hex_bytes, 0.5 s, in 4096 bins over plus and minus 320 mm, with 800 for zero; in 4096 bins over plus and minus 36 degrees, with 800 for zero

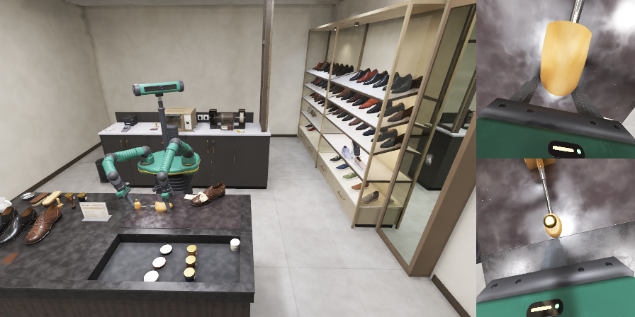R -798 1062 1448, 34 94 -1, -3 0 -100, 0. L -504 1074 1434, 11 99 -1, 3 0 100, 75. Base. Camera 2045, 0 43 91, 100 0 0

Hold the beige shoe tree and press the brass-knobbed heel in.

802800800800800800FF880E7FD7FC7F58097F8826800800800
